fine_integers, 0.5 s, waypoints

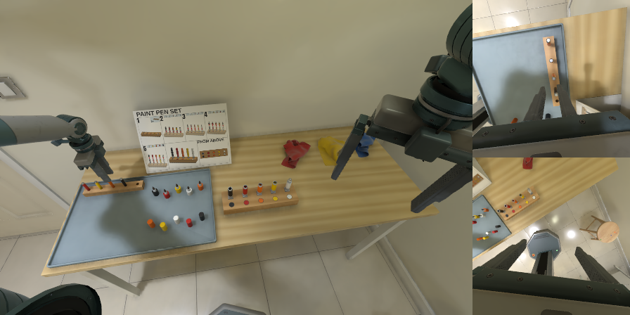R 393 -198 489, 0 0 -100, -34 -94 0, 128. L 536 633 127, 0 -1 -100, 94 34 -1, 30. Base. Camera 133 17 814, 65 12 -75, 19 -98 0
39337,-19816,48856,30905,-5465,-66,12800,53640,63273,12729,18101,25657,-148,2978,0,0,0

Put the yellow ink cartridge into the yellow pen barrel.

39387,-19836,48829,30903,-5465,-76,12800,52324,70817,10329,18117,25681,-15,2978,-1,-4,1
